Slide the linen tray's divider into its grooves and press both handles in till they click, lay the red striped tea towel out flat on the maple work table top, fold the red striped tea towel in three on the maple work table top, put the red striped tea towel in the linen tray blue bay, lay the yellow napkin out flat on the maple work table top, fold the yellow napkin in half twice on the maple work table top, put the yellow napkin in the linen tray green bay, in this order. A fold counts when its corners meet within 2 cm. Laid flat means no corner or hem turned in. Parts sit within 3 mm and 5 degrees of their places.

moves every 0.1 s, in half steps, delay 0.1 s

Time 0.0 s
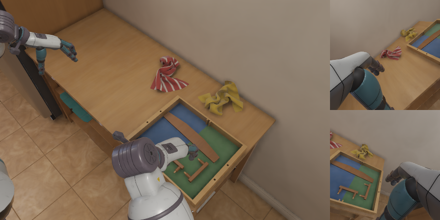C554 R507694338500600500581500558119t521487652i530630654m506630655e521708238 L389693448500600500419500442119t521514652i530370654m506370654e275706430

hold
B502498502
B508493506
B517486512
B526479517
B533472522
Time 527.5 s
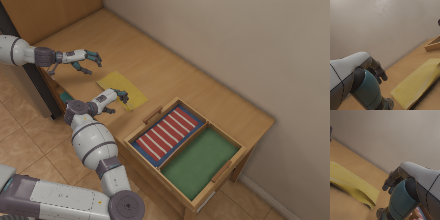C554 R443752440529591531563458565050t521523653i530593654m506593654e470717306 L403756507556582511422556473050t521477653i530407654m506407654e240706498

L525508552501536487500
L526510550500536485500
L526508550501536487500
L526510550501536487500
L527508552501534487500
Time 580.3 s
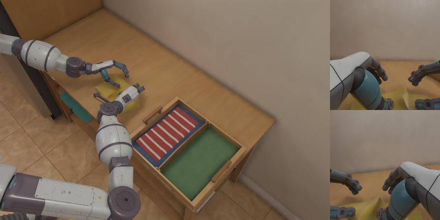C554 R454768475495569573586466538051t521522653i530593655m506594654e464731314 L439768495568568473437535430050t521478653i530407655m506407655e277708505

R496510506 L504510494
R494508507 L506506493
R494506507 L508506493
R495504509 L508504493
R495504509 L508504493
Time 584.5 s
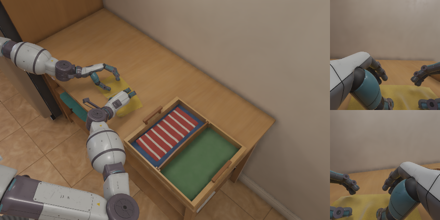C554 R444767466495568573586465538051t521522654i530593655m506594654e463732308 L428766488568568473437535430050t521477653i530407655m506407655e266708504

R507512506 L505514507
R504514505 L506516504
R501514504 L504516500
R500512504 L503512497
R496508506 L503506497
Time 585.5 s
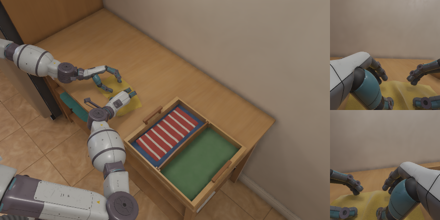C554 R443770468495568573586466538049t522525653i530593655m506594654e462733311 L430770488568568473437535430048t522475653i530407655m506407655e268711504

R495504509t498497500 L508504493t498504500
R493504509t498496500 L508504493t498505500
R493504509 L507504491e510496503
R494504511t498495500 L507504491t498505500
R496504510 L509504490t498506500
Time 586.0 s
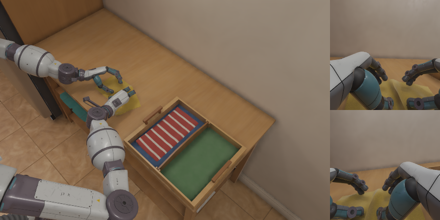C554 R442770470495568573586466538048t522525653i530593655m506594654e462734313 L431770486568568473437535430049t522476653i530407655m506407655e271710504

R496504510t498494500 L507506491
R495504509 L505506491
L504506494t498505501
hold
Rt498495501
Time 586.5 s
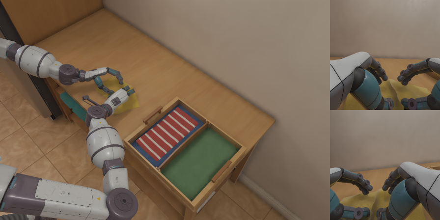C554 R441770472495568573586466538050t521523653i530593655m506594654e462735315 L432770484568568473437535430049t521477653i530407655m506407655e272710504

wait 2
R501504502t499494501 L500504500
R500502500 L497498503t498506500
R503498497 L494490507
R504492494 L490480513
R505488491t498496500e508488493 L487468516t499500500
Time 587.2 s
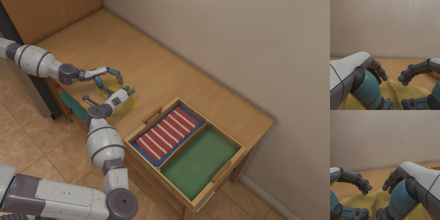C554 R441769472495568573586466538052t522521654i530593655m506594654e462735314 L432769485568568473437535430053t520481653i530407655m506407655e271710504

R504486490t499500500 L487458520t501496500
R505486485t500504499 L487456520503502501500
R506484478t501505499 L490458517503508503500t502496500
R509482468 L494472507508516503500t501498500
R511478459 L501486502513524506500
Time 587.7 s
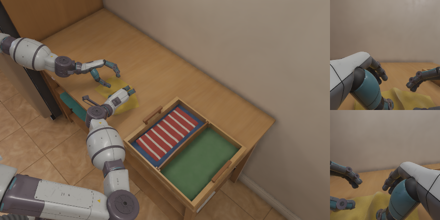C554 R443765468495568573586465538051t521522653i530593655m506594654e464731309 L429759490567569472435536433051t521478653i530407655m506407655e267700506

R509478453e510472455 L506496493516530507500
R511478452 L510496494517532506500
R509480453 L508500493517532506500
R508482456 L506500493518532508500
R505482464496500495500 L507500491516532509500
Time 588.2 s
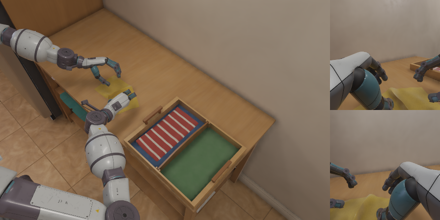C554 R445760457495568573586465538050t521523653i530593655m506594654e465726300 L429758488557576468420540455050t521477653i530407655m506407655e271691508

R503486471492500490500 L508500493516532509500
R500490478490498487500e508478493 L508500493516532509500
R497494482490498485500 L509500494518532508500
R496496484490500485500 L508498493518532508500
R496496484488500486500 L508498493518532508500
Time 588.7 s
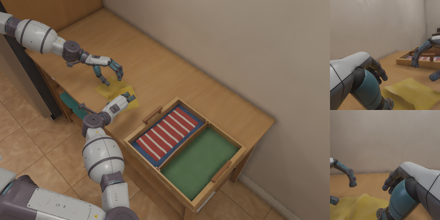C554 R446757450501573569582461541050t521523653i530593655m506594654e466721295 L431758486543584466409540485050t521477653i530407655m506407655e281677510

R497496486487500484500 L510498492518532508500e546460497
R499496486489498483500 L509500490518532508500
R497498486489498483500 L509502490516532509500
R498500484487500484500 L509502490516532509500
R496496484487500484500 L509500490517532506500
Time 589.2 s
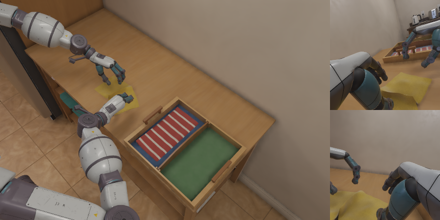C554 R445757445512579560575453546050t521523653i530593655m506594654e467719295 L432759484527592470408533519050t521477653i530407655m506407655e295666509

R496496484489500483500 L506500489517532506500
R494498485489498483500e507492508 L506500489518532508500
R495498487490498485500 L509498490518532508500e555466487
R499496486488500486500 L509502490518532508500
R499496486487500484500 L511498489518532508500
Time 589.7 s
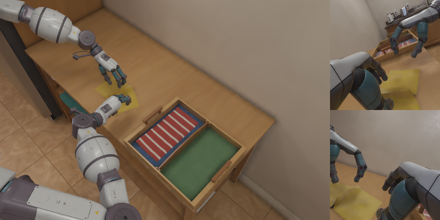C554 R445756441523582553568447551050t521523653i530593655m506594654e468716296 L433759481515597479416523549050t521477653i530407655m506407655e307659506

R496502484487500484500 L506504487516532509500
R496498484489500483500 L508500488518532508500
R497498486490500485500 L508498488518530508500
R497498486490498485500 L508500488517530506500
R497498488490500487500 L504502490513524506500
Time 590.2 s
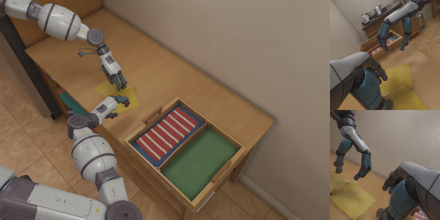C554 R445756437535582545560444556050t521523653i530593655m506594654e469716298 L435759479505600492432509572050t521477653i530407655m506407655e320654502

R499498492492500490500 L502502495509518505500
L501498497
L500500500503502501500
hold
hold
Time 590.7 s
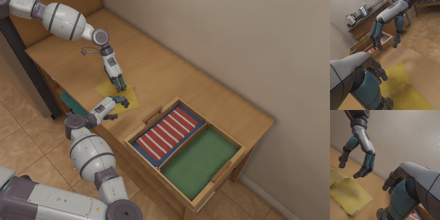C554 R445755435540582541557443559050t521523653i530593655m506594654e469716298 L435760478502600497439504579050t521477653i530407655m506407655e323653500

hold
hold
L500508500t500498500i500502500m500502500
L500518500t500497500m500501500
L502530499500498500500t501492498i500505499m500503499
L504536499500496500500t500499500i500501500m500501500
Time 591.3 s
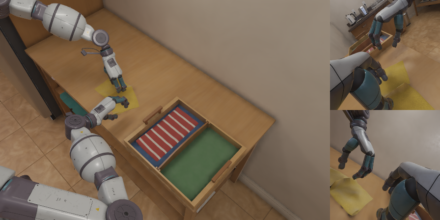C554 R445755435539582541557443559050t521523653i530593655m506594654e469716298 L435762478502600497439503579047t521475653i530409655m506408655e324655501

L504538499500496500500m500501500
L502532499
L502524499t500501500
L499520498
L500516500
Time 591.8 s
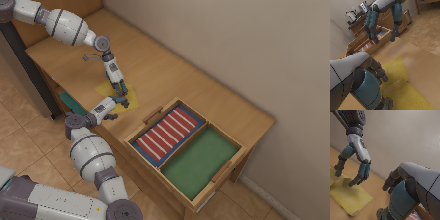C554 R445755435539582541557443559050t521523653i530593655m506594654e469716298 L436769478502600497438503578045t521475653i530410654m506409654e325659501

L500510500
hold
hold
L500500500
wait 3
L501500502t500495500i500503500m500502500
Lt500499500i500501500m500501500
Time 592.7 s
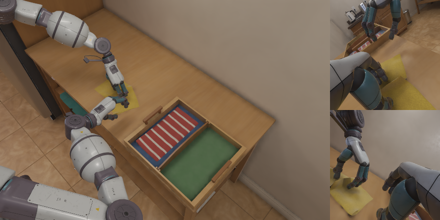C554 R445755435539582541557443559050t521523653i530593655m506594654e469716298 L436771478502600498438503578045t521475653i530410654m506409654e326660501

Lt500496500i500504500m500504500
Lt500496500i500505500m500505500
hold
L500500500499500498500t500496500i500505500m500505500
Lt500496500i500505500m500505500
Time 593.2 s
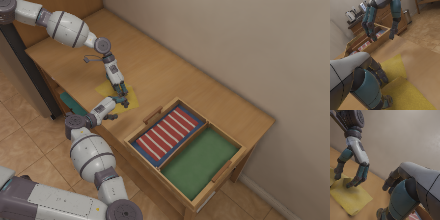C554 R445755435539582541557443559050t521523653i530593655m506594654e469716298 L436771478502600498438503578034t522469653i530415655m506414654e326660501

L498502501i500505500m500505500
L500502500t500496500i500505500m500505500
L500502500498500501500t500496500i500505500m500505500
Lt500496500i500505500m500505500
Lt500496500i500504500m500505500
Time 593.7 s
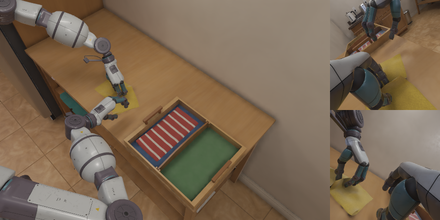C554 R445755435539582541557443559050t521523653i530593655m506594654e469716298 L436772478503600497438504578021t522464653i530423655m506422654e325661501

Lt500496500i500504500m500505500
Lt499496500i500504500m500505500
Lt499496500i500505500m500505500
Lt500496500i500505500m500505500
Lt500495500i500505500m500505500
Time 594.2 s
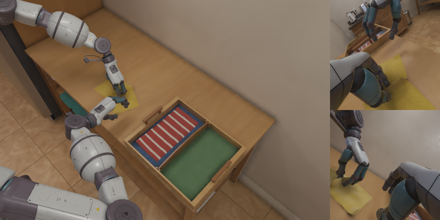C554 R445755435539582541557443559050t521523653i530593655m506594654e469716298 L436772478503600496438504578007t521458653i530430655m506430655e325661501

Lt500495500i500506500m500506500
Lt500495500i500506500m500506500
Lt500494500i500507499m500506500
Lt500492499m500505499
Lt501489497i499509497m500505498
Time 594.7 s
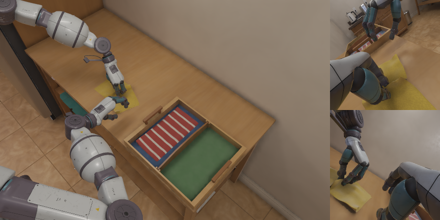C554 R445755435539582541557443559050t521523653i530593655m506594654e469716298 L436771478503600496438504578000t521456655i530435656m506436656e325661501

Lt502479493i499515495m501509496
Lt503470489i499520492m501511494
Li499520492
hold
Li492514494
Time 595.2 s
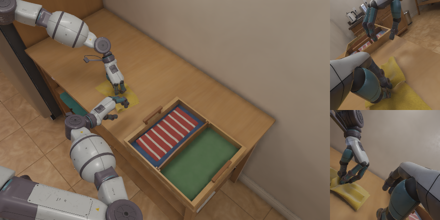C554 R445755435539582541557443559050t521523653i530593655m506594654e469716298 L436772478503600496438504578000t521453654i536440654m506439654e325661501

hold
hold
Li499518493
hold
hold
hold
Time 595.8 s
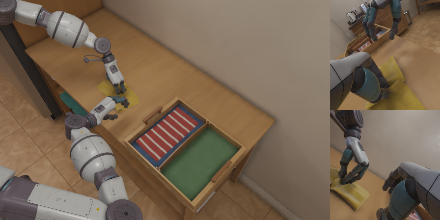C554 R445755435539582541557443559050t521523653i530593655m506594654e469716298 L436772478503600496438504578000t518453654i527437655m505438655e325661501

L501496502
L501492502
L500484500
L497480499
L498478501
L499480503
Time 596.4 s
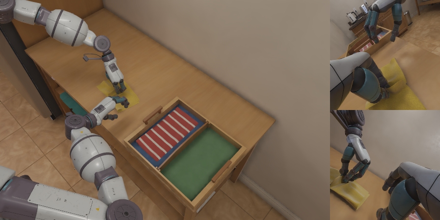C554 R445755435539582541557443559050t521523653i530593655m506594654e469716298 L436768478503600496438504578000t518453654i527437655m505438655e325659501

L501480502
L500478500
L498478501
L498478501
L499478503
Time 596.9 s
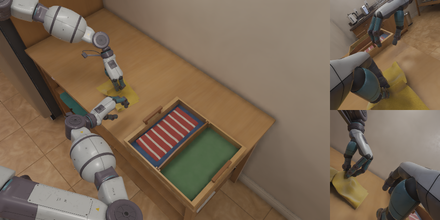C554 R445755435539582541557443559050t521523653i530593655m506594654e469716298 L435763479503600496438504578000t518453654i527437655m505438655e323656501

L500478500
L500480500
L499480498
L498484501
L498486501
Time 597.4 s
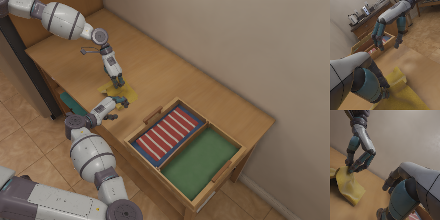C554 R445755435539582541557443559050t521523653i530593655m506594654e469716298 L435758479503600496438504578000t518453654i527437655m505438655e322653501

L500494500
hold
hold
L500500500
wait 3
L500496500
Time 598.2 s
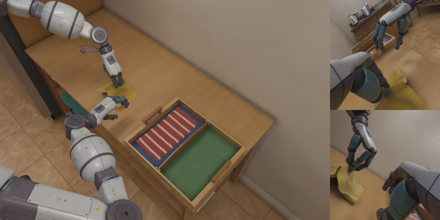C554 R445755435539582541557443559050t521523653i530593655m506594654e469716298 L435757479503600496438504578000t518453654i527437655m505438655e322652501

L500490500
L498480501
L498474501
L500470500
L502468499
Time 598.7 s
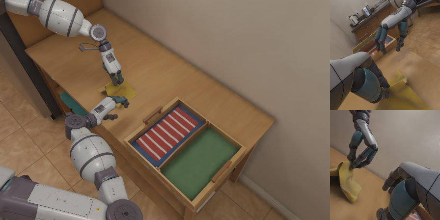C554 R445755435539582541557443559050t521523653i530593655m506594654e469716298 L435753479503600496438504578000t518453654i527437655m505438655e321650501

L502468499
L502468499
L500466500
L500464500
L500464500
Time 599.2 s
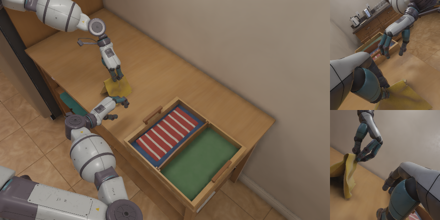C554 R445755435539582541557443559050t521523653i530593655m506594654e469716298 L435744479503600496438504578000t518453654i527437655m505438655e319645500

L500466500e495476493
Re503498503 L501466502
L501470502500498500500
L501472504499492498500
L500482506499486498500
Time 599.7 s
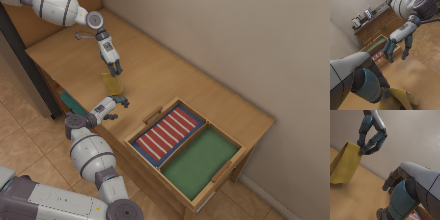C554 R445755435539582541557443559050t521523653i530593655m506594654e469716299 L435735479503600496436505577000t518453654i527437655m505438655e317639499

L502488510499480498500
L503492512499474498500e479488502
L503498512499472498500e474496506
L501500514501472497500
L503496514501472497500
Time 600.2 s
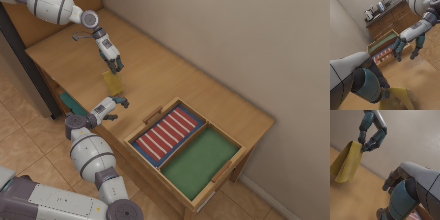C554 R445755435539582541557443559050t521523653i530593655m506594654e469716299 L436734481505600497423506563000t518453654i527437655m505438655e313636499

L503496512501470497500e484480498
L504496511500470496500
L505498513500472496500e489478494
L503498514501472497500
L503498512501472497500
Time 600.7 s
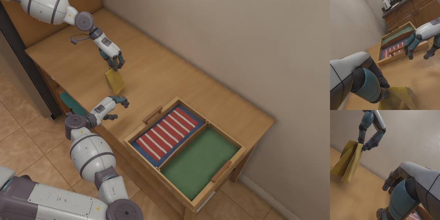C554 R445756435539582541557443559050t521523653i530593655m506594654e469716299 L437733485508600498410508542000t518453654i527437655m505438655e310631498

L504494509501472497500
L502498510501472497500
L501498508499482498500
hold
hold
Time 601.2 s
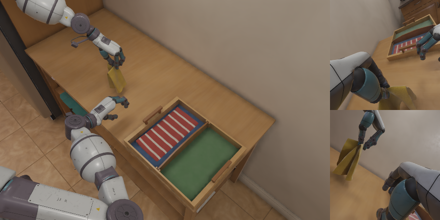C554 R445755435539582541557443559050t521523653i530593655m506594654e469716299 L438732487510600500403510523000t518453654i527437655m505438655e312621493

L500500500502500499500
hold
hold
hold
hold
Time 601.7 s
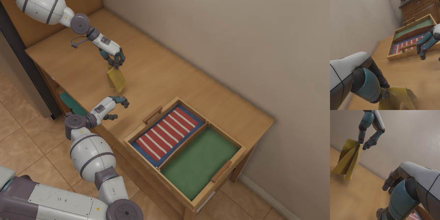C554 R445755435539582541557443559050t521523653i530593655m506594654e469716299 L438733487510599501403510523000t518453654i527437655m505438655e313620492

hold
L500500506500488500500
L502498510500478500500e517462474
L504494509501474497500e514466477
R499500498 L504496509499478498500e506484489
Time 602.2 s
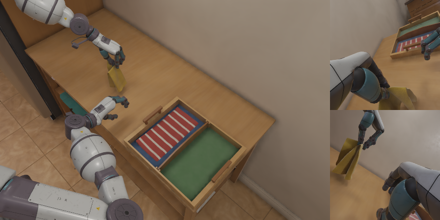C554 R445755435539582541557443559050t521523653i530593655m506594654e469716299 L438732489510599501401510514000t518453654i527437655m505438655e314617490

L503498512497484499500e502492495
hold
hold
hold
L501498497
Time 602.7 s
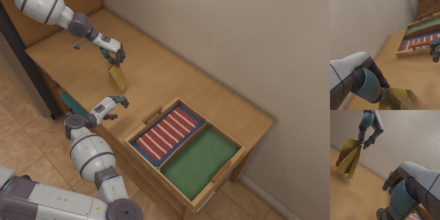C554 R445755435539582541557443559050t521523653i530593655m506594654e469716299 L439732490511599501401511504000t518453654i527437655m505438655e315615489

hold
hold
hold
hold
hold
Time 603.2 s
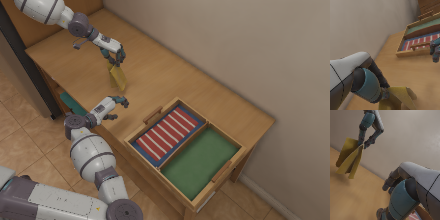C554 R445755435539582541557443559050t521523653i530593655m506594654e469716299 L439732490511599501401511505000t518453654i527437655m505438655e315614489

hold
L500500500500498500500
hold
hold
hold
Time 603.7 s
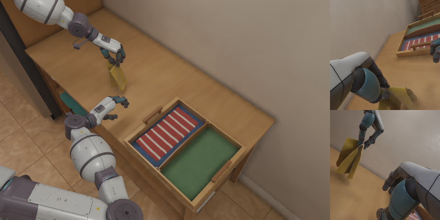C554 R445755435539582541557443559050t521523653i530593655m506594654e469716299 L439732490511599501401511504000t518453654i527437655m505438655e316614488

hold
hold
hold
hold
hold
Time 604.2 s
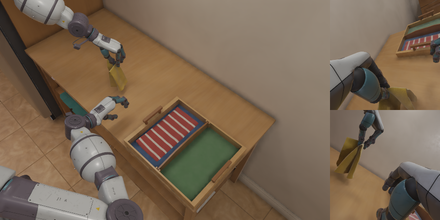C554 R445755435539582541557443559050t521523653i530593655m506594654e469716299 L439732490511599501401511504000t518453654i527437655m505438655e316614488

hold
hold
hold
hold
hold
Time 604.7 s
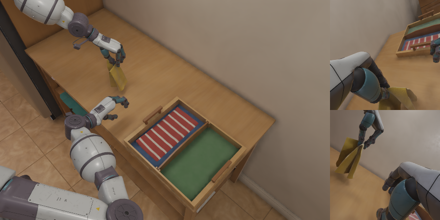C554 R445755435539582541557443559050t521523653i530593655m506594654e469716299 L439732490511599501401511504000t518453654i527437655m505438655e316614488

hold
hold
hold
hold
hold
hold
